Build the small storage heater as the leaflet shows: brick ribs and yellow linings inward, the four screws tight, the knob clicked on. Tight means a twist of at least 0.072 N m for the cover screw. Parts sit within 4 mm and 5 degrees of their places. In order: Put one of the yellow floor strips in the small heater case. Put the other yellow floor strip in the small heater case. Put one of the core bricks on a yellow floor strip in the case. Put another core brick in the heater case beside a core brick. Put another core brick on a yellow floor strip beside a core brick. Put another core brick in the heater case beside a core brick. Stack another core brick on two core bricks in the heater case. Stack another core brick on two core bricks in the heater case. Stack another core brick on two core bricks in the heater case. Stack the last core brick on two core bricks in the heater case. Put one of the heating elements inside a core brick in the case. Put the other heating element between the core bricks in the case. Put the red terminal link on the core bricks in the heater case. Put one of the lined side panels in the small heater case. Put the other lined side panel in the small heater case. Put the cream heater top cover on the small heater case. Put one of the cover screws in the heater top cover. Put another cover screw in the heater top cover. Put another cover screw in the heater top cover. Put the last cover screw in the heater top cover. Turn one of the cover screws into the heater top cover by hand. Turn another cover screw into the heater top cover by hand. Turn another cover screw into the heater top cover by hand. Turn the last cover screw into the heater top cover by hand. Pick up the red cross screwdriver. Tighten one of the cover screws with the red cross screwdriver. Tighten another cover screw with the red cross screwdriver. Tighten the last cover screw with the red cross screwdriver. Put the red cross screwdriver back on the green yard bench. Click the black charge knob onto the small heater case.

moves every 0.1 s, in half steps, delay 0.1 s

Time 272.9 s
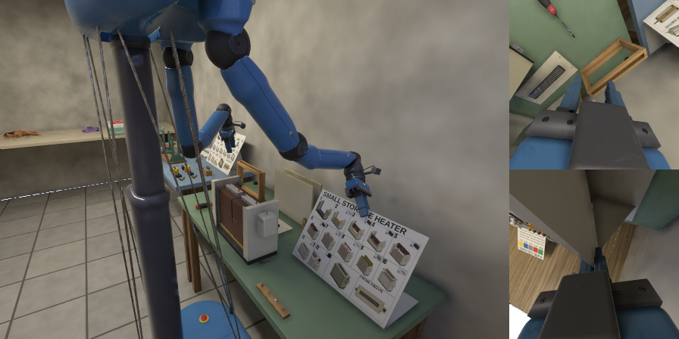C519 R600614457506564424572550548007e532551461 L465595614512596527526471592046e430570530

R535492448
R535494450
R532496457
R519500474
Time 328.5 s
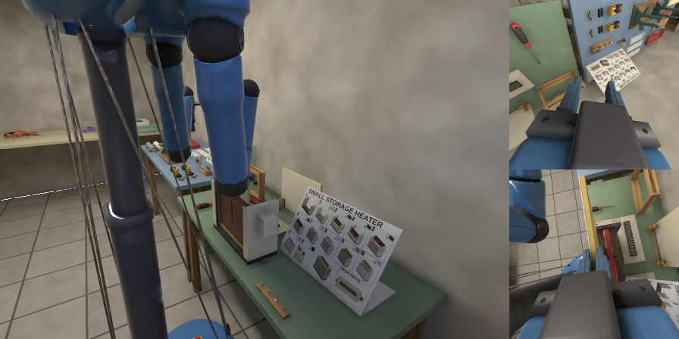C519 R475555509467579552585500553012e486567425 L414561607494576564481436574046e423568510

R500494500 L500498500
hold
hold
hold
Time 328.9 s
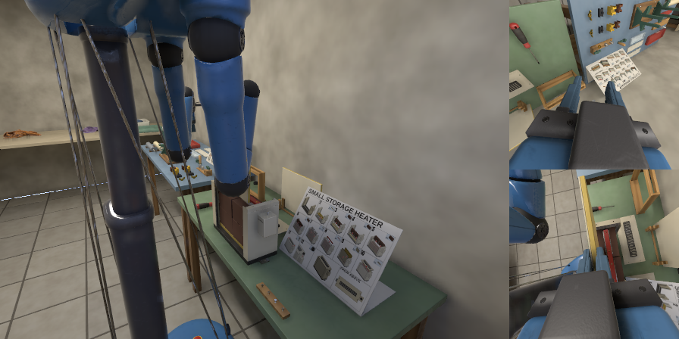C519 R475556510467579552585500553012e486567425 L414562608494577564481436575046e423568510

hold
hold
hold
R500492498
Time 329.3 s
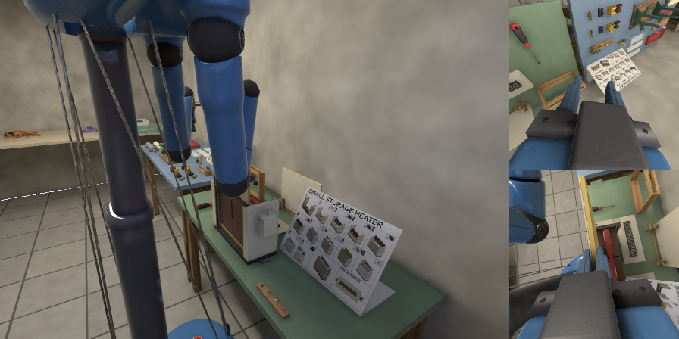C519 R475556509467579552585500553012e486567425 L414562608494576564481436574046e423568510

hold
R499492496
R500498498
R500504498
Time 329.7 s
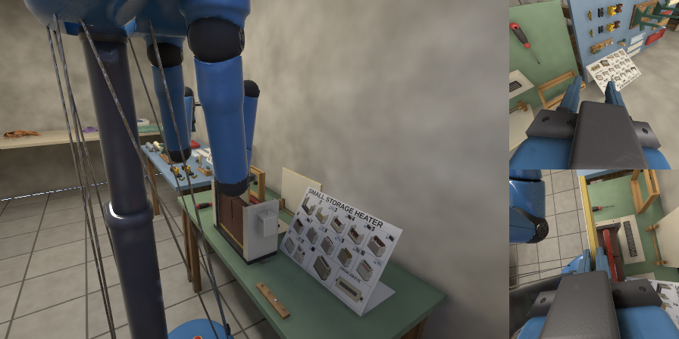C519 R475556510467579552585500553012e486567425 L414562608494576564481436574046e423568510

R500510498
R501512496
R506504487
R507496482
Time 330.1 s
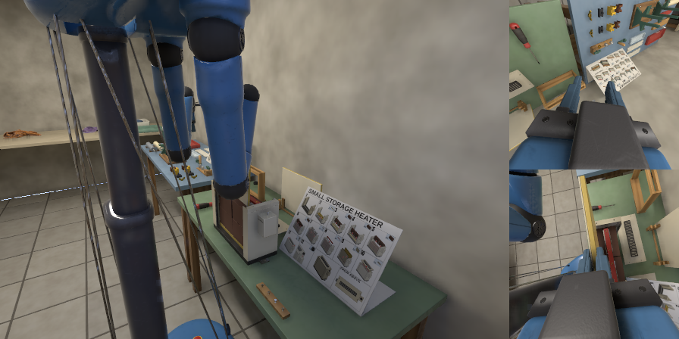C519 R475559509467579552585500553012e485568421 L414562608494577564481436575046e423568510

R500500492498500498500
R494504503493500497500
R491506508491500496500
R489506506493500495500
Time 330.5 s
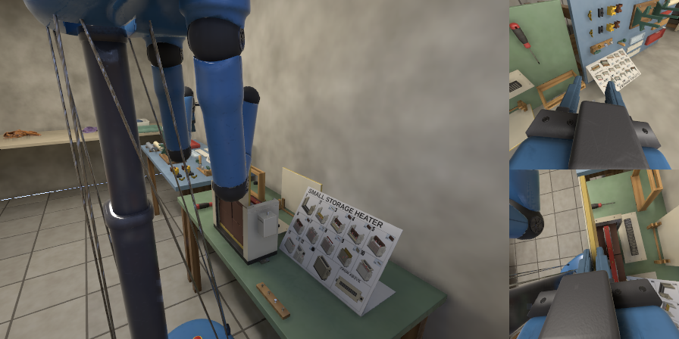C519 R475561508468579551585500553012e485568420 L414562608494576564481436574046e423568510

R485500497
R482496491
R488504492
R497512494
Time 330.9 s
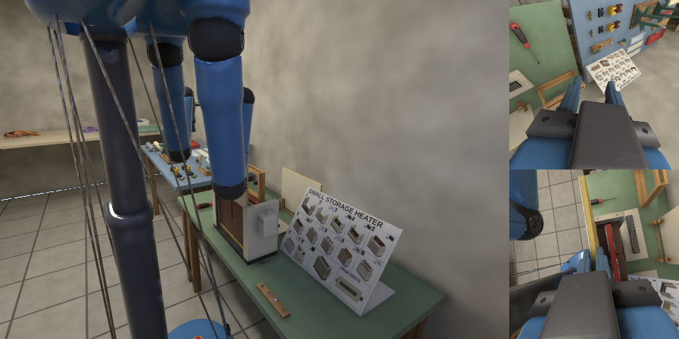C519 R472563509470582549585500553012e484568421 L414562608494577564481436575046e423568510

R499516496
R500524500
R500542500
R500558500
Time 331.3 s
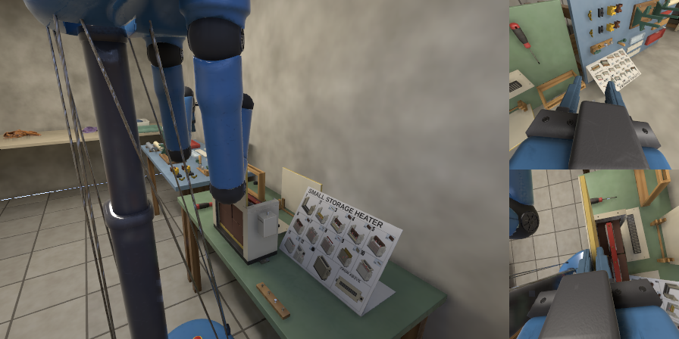C519 R472569509470582549585499553012e483569416 L414562608494576564481436574046e423568510

R502570500498500500500
R502576500
R502582498
R502586500
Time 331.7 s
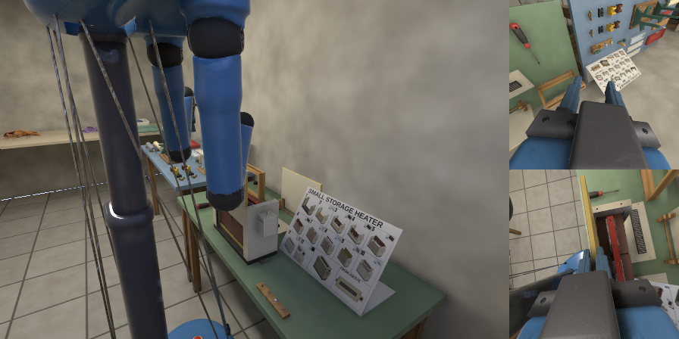C519 R472586509469582549585500553012e482570408 L414562608494576564481436574046e423568510

R502588500
R502582498
R501568496
R502552498
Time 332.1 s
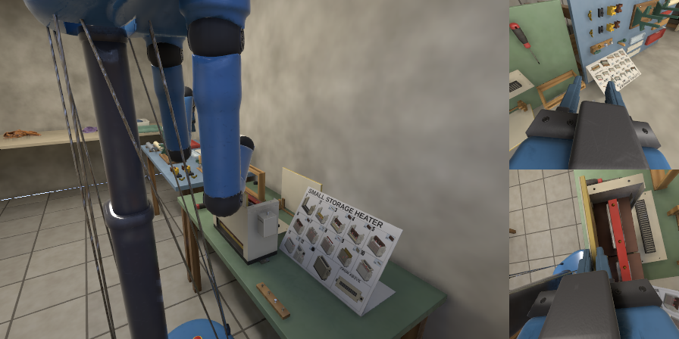C519 R472607509469581549585500553012e482570402 L414562608494577564481436575046e423568510

R500530498
R500510498
R502500498
R502500498
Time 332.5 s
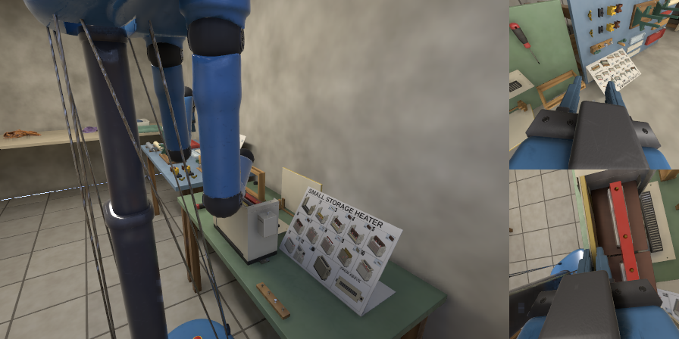C519 R472616509469582549585500553012e482570401 L414562608494576564481436574046e423568510

R500496498
hold
hold
R500496500500500500515
hold
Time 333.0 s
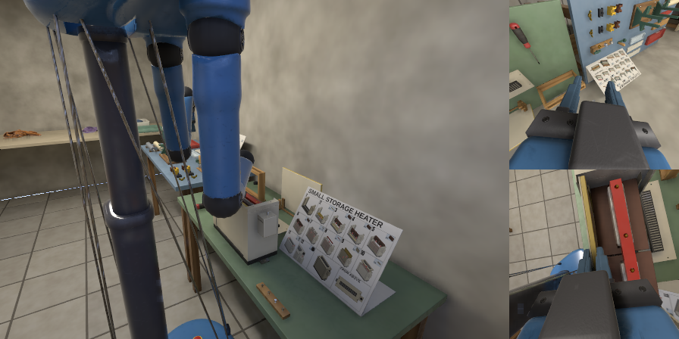C519 R472617509469582549585500553012e482570401 L414562608494576564481436574046e423568510

hold
hold
hold
R500482498 L512500508498502500500
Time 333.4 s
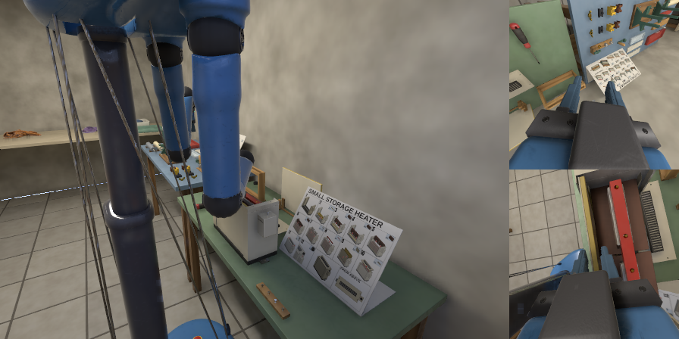C519 R472617509469582549585500553027e482570401 L414562608494576564481436574046e423568510

R500460498 L526506517496506501500
R500448500 L551514531491512504500
R500448500 L575520542487518505503
R513462502498504500500 L590524546485522507500
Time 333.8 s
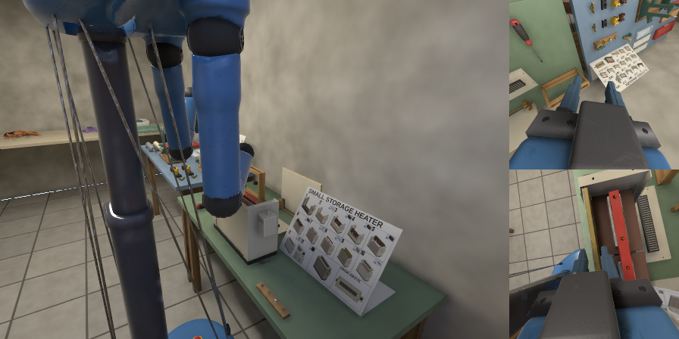C519 R472609509469582549585500553027e482570401 L423565613497580560487440579046e424568514

R533482502498508498500 L598524542485522507500
R563490500497514496500 L600522534487520507496
R589492497497520494500 L603518527487522507495
R602492491497524493500 L603514519487522509500
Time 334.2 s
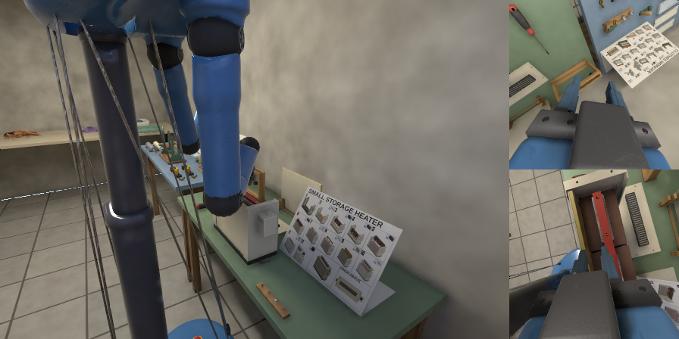C519 R480606509474583549588500547027e482570402 L441571621501585552502448585049e430564524

R607490485497524493500 L606512512489520508500
R608490479495526495500 L607512508490520510500
R607490473495526495500 L606510502490522510500
R603490466495526493500 L607508496490522510500
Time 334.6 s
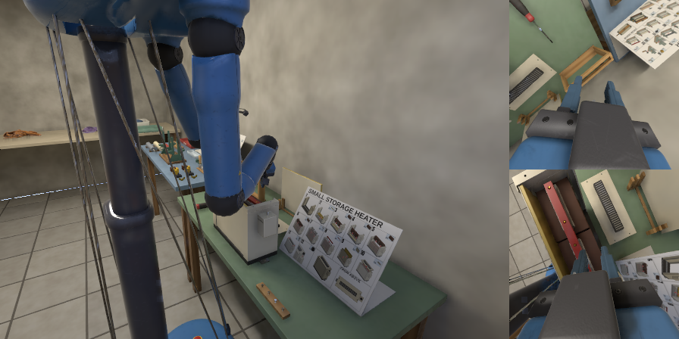C519 R506605505488585550596497528027e483570403 L468575624502590543521458588044e439559532

R601490462495528493500 L606506488490520510500
R599490454493528495500 L604502482490520510500
R596490449493526495500 L603500476490522512500
R593490443493526495500 L602500470492522512500
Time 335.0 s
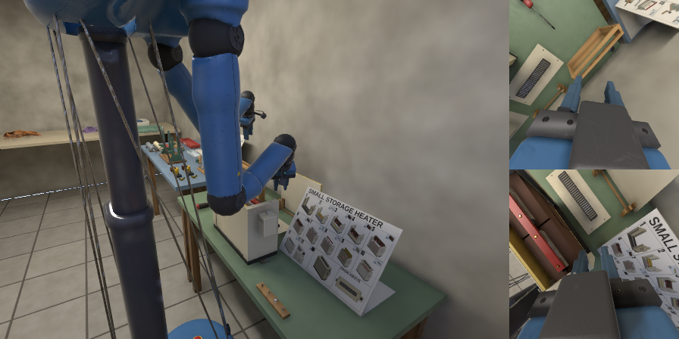C519 R528603496501588548599494508027e484570404 L492578621500594535539467586044e451554537

R590488440493528495500 L601498464494520511500
R587488434493528495500 L600496458494520511500
R582490429491528496500 L597494453492520512503
R577488424491528498500 L592492448494520513500
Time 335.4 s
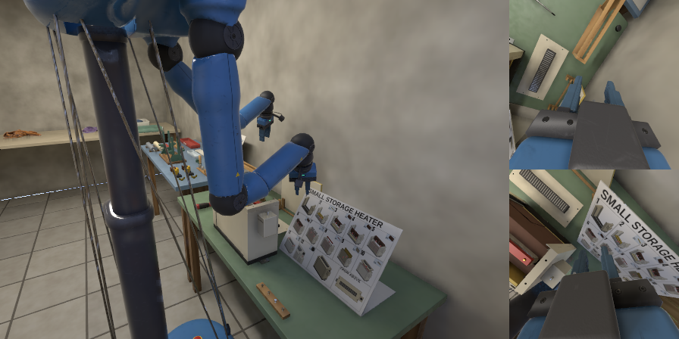C519 R548602482513590542599491488027e485570404 L514578613496595531555476580044e464547538

R574488420493528497500 L591492444494520513500
R569488415493528497500 L588490438494522513500
R565488412491530498500 L583488435496522513495
R558488409491530498500 L580486430496520513500
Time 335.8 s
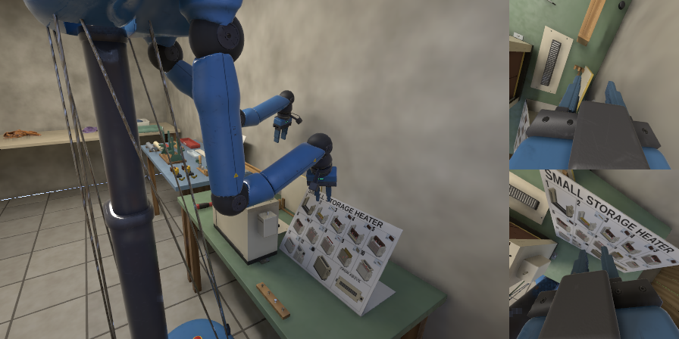C519 R564600464522592533594489468027e486570404 L534577600490596528569486571047e477539536

R553488406492528500500 L575484426496520513500
R546488401492528500500 L571484423498520513505
R541486398492530500500 L566484420498520513500
R535486397492530502500 L552484433498516511500
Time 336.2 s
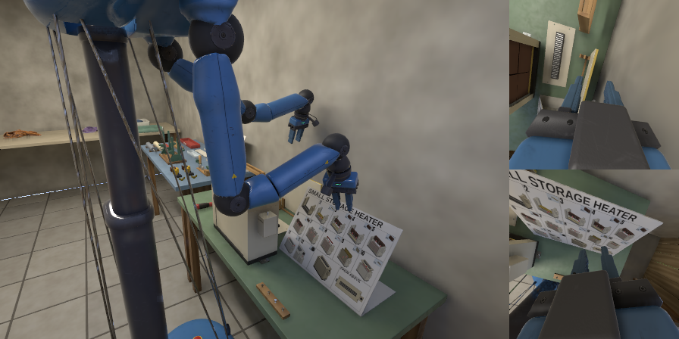C519 R575598442528593522585487449027e488570403 L551575583484595528580495559042e489531529

R529486397490530502500 L536486452500512508500
R523486396490530502500 L517490474
R516486395492530502500 L504494491
R508486395492530502500
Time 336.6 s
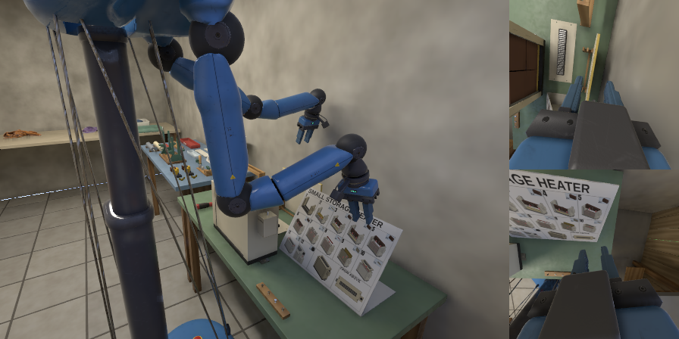C519 R581596419530595510572485432027e490570402 L558574574482594529585500553042e496526524

R502486396492530502500
R500486414494524501500
R498490439496516503500
R498494468496510501500
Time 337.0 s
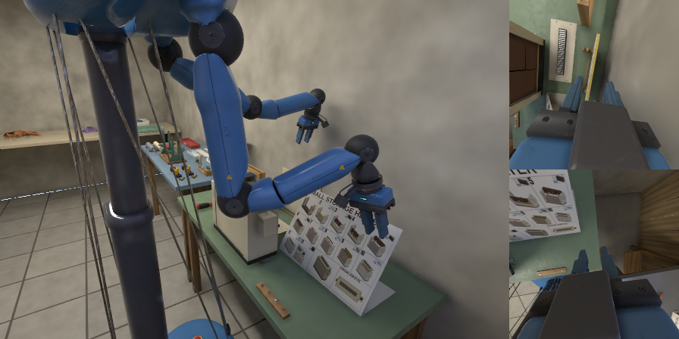C519 R581594399530595501557483420027e490570401 L557574574482594529585500553042e496526524

R498496488 L500496500
hold
R500494502
hold
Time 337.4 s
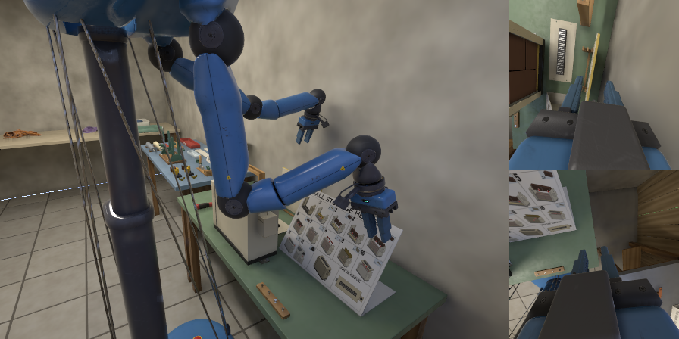C519 R581594396530595499555482418027e490570400 L558574574482594529585500553042e496526524

R500500500 L500500500
R500510500e502514500 L500510500e500514500
R500524500e502530500 L500522500e500530500
R500534500e502540500 L500534500e500540500
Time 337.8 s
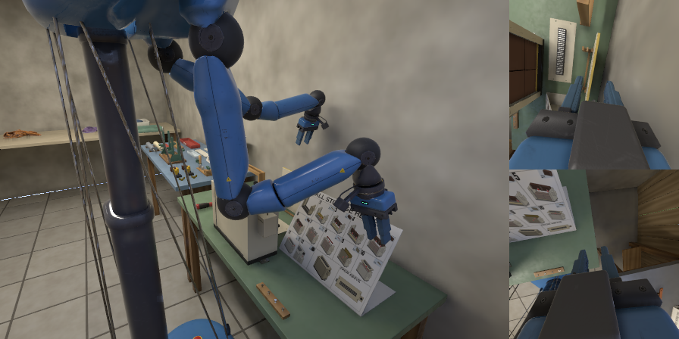C519 R581597396530595498555481418027e490571400 L557576574482594529585500553042e496527524

R500542500e498542500 L500544500e500542500
R498546500e498542500 L500546500e500542500
R498544500e498542500 L500542500e500542500
R500538500e502542500 L500536498e500542500
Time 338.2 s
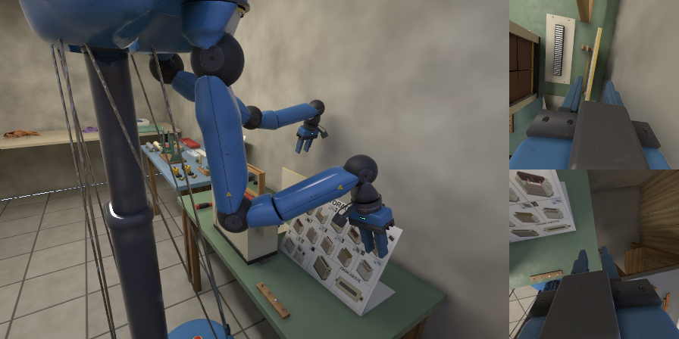C519 R581607396530595498555481418027e490580400 L558587574482594529585500553042e495537524

R500534500e502542500 L498536498e500542500
R500534500e502540500 L498536500e500542500
R500536500e502540500 L500534500e500540500
R500538500e500540500 L500536500e500540500
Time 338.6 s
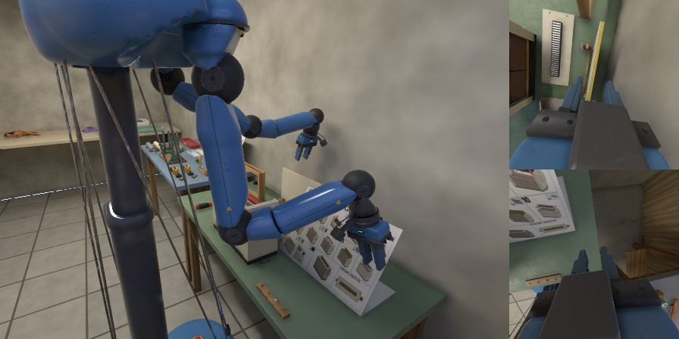C519 R581617396530595498555481418027e490589400 L557596574482594529585500553042e495546524

R500534498e502540500 L500536500e500540500
R498536498e502540500 L498536500e500540500
R498536500e502540500 L500534500e500540500
R500534500e502540500 L500534500e500540500
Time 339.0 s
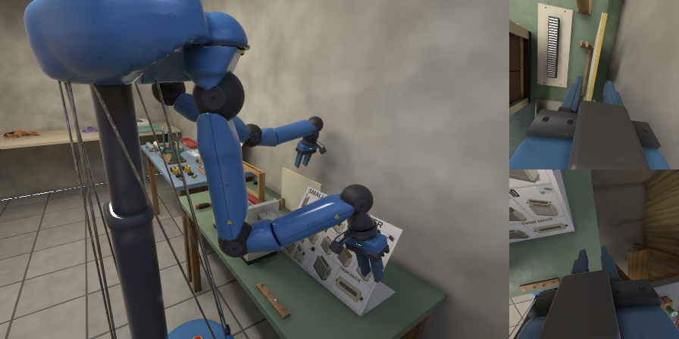C519 R581626396530595498555481418027e490598400 L557605574482594529585500553042e495555524

R500526500e506540499 L500528500e500540500
R500516500e506534499 L500518500e500534500
hold
R500498500
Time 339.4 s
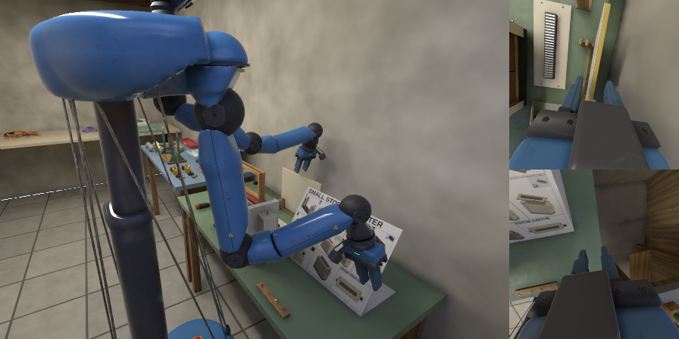C519 R581632396530595498555481418027e490607400 L558611574482594529585500553042e496563524

hold
hold
hold
hold
hold
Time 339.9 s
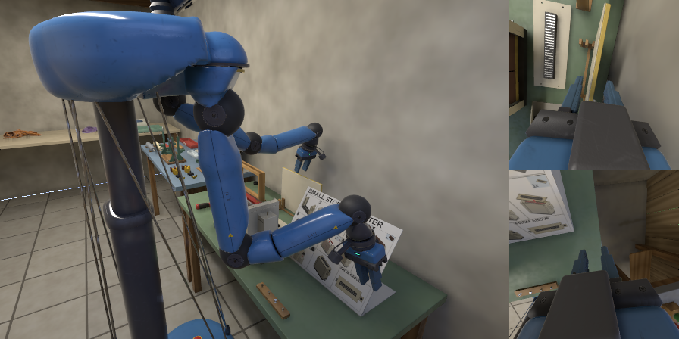C519 R581632396530595498555481418027e490607400 L557611574482594529585500553042e496563524

hold
hold
hold
L498508500500502500500
L496524501
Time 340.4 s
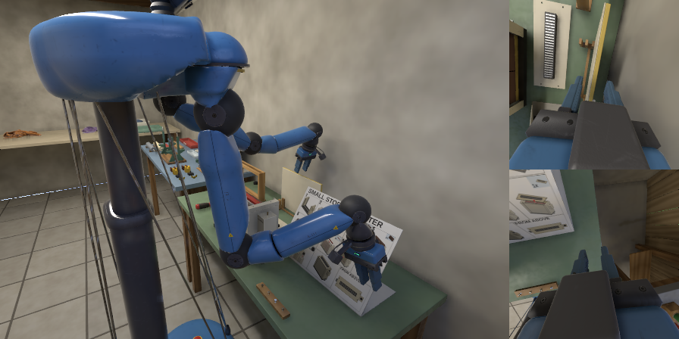C519 R581632396530595498555481418027e490607400 L558611574482594529585500553042e496563524

L496534499
L498536500
L498528500
L500512500
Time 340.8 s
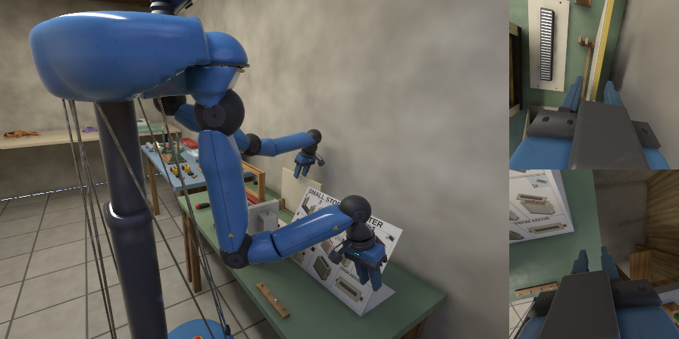C519 R581632396530595498555481418027e490607400 L557620574482594529585500553042e495565524

L500502498
hold
hold
L500494500500500500460
L500496500500500500460
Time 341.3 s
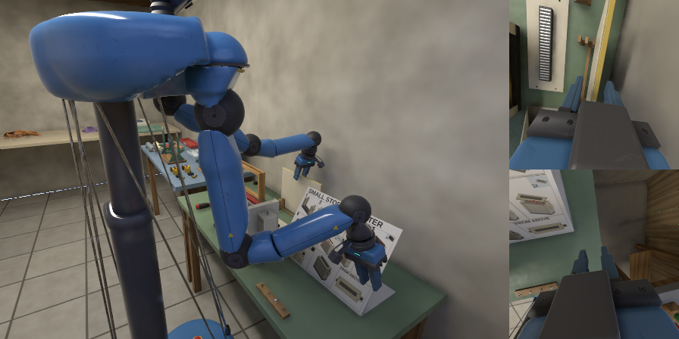C519 R581632396530595498555481418027e490607400 L557621574482594529585500553042e495565524

L500496500500500500460
L500496500500500500462
hold
hold
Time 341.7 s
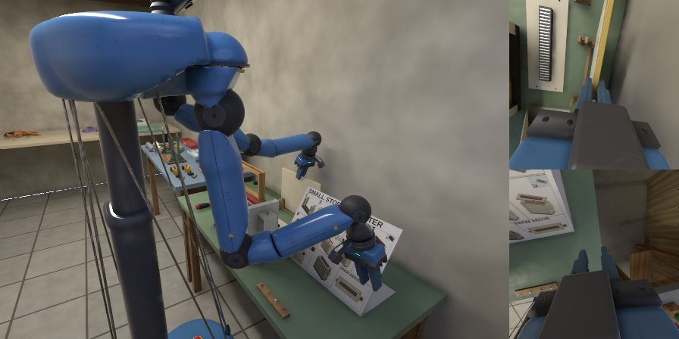C519 R581632396530595498555481418027e490607400 L557621574482594529585500553012e495565524

L498494500
L498488500
L500476500
L500450500
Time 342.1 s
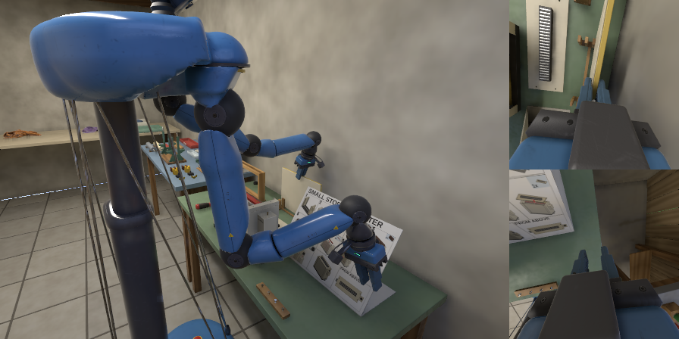C519 R581632396530595498555481418027e490607400 L557621574482594529585500553012e494566524

R498494498 L500426498
L500426498
L500436498
L500460498
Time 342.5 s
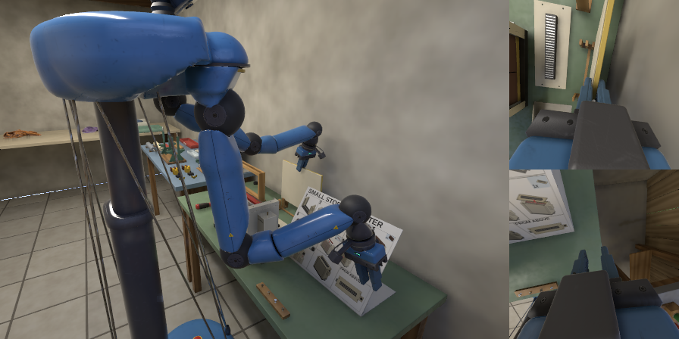C519 R581632396530595498555481418027e490607400 L557609574482594529585500553012e495564524

L500482498
hold
hold
hold
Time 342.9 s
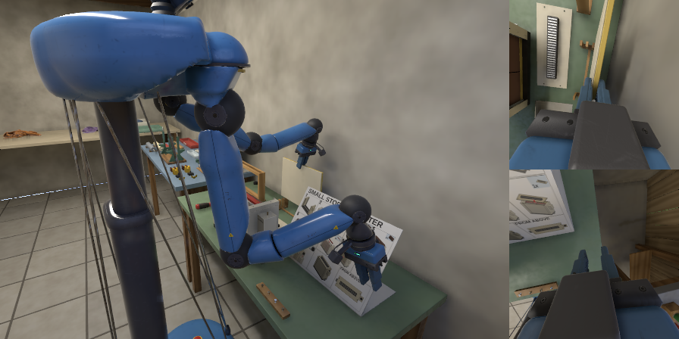C519 R581632397530595498555481418027e490607400 L557606574482594529585500553012e496563524

hold
L499488496
L497488496
L498488498
hold
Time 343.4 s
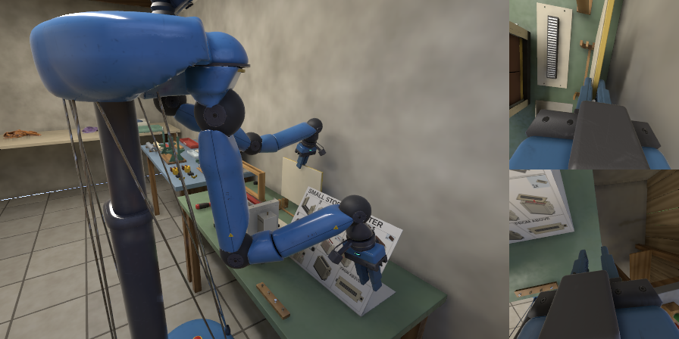C519 R581632396530595498555481418027e490607400 L557606574482594529585500553012e496564524

L500490498
hold
L502480500
L509464502502500498500
L517442505502500491500
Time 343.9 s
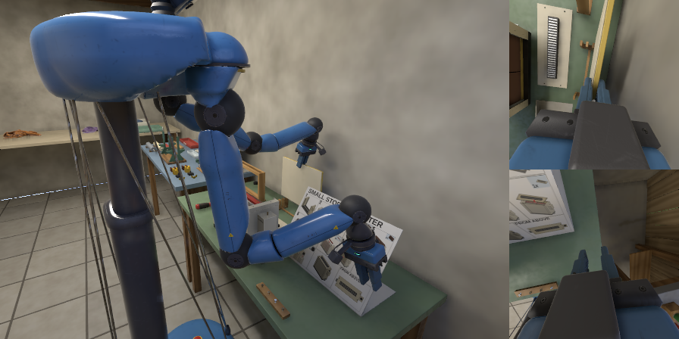C519 R581632396530595498555481418027e490607400 L557604574482594529585500553012e496563524

L523418506504498489500
L526400509506498487500
L526392509507498484500
L522394508507498484500
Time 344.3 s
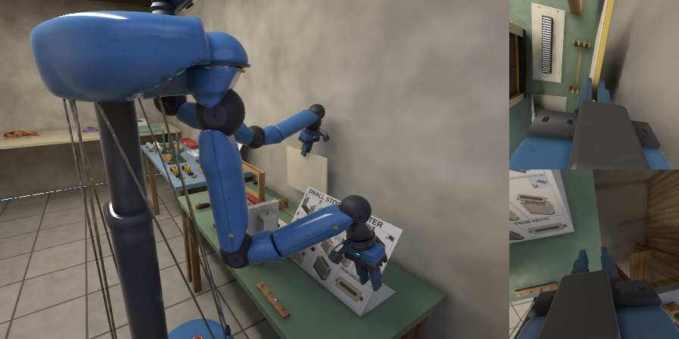C519 R581632396530595498555481418027e490607400 L563588576490594532584491553012e499557526

L520394506508498486500
L515408503506498489500
L511430502502498491500
L504456501501500494500
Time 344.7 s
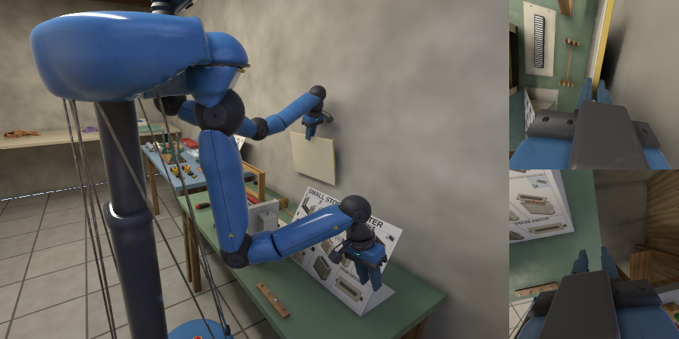C519 R581632396530595498555481418027e490607400 L567568578498594535582481554012e502549527

L500476500
hold
hold
L500490498502500498500
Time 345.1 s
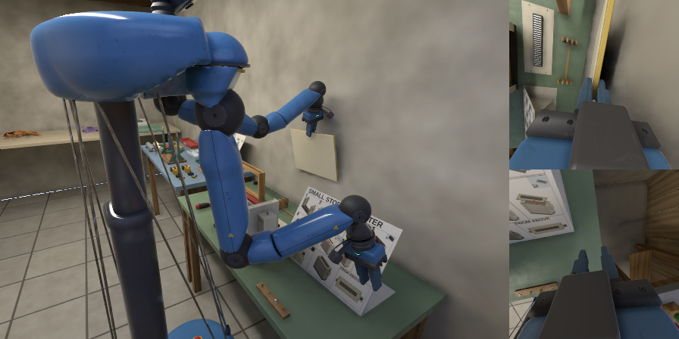C519 R581632396530595498555481418027e490607400 L567565578499594535582480554012e503546528

hold
hold
B499501500
B497505500
B494511500
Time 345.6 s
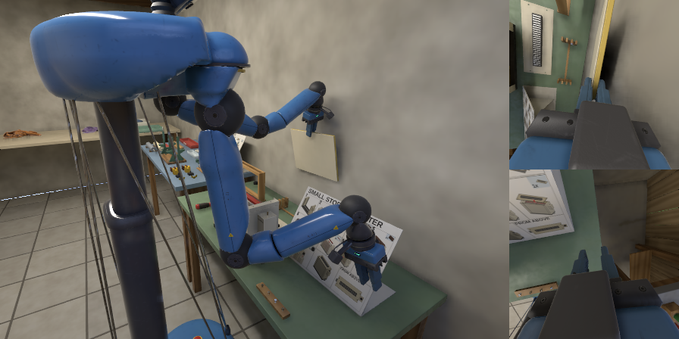C519 R581632396530595498555481418027e490607400 L568566578500593536582480554012e503547528

R496492501500500500500 B491517500
B488522500
B486528500
B483533500
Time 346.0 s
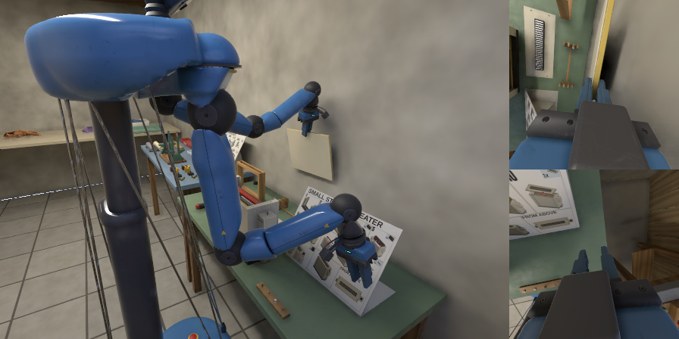C519 R575632400530596498555482418027e484607404 L561566582500593536582480554012e496547531

B481536500
R496494499 B479540501
B477543501
B475546500
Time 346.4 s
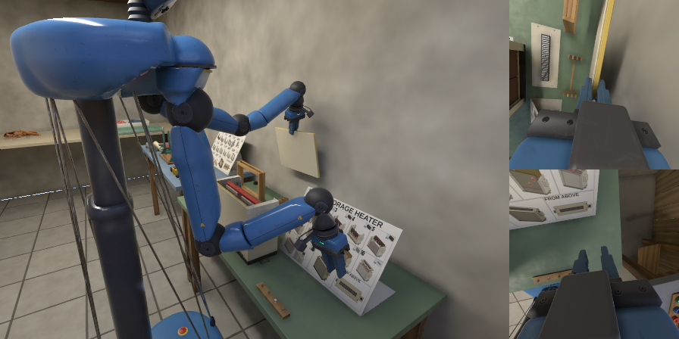C519 R559632410530596498555482419027e468607413 L545566591500593536581480554012e480547541

B474548500
B474550500
B474551500
B474550500
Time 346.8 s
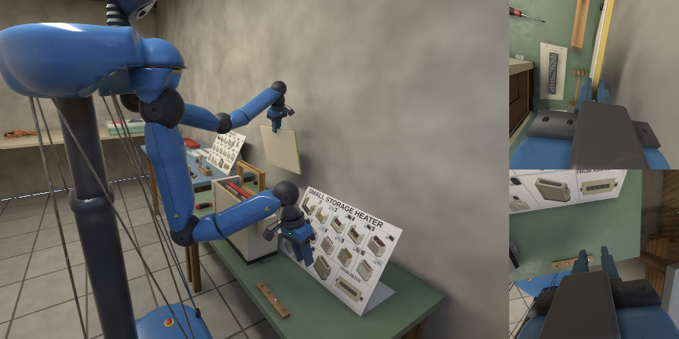C519 R538632422530595498555482419027e447607425 L524565603500593536581480554012e459547553

B474549501
B474548501
B475547500
B477544500
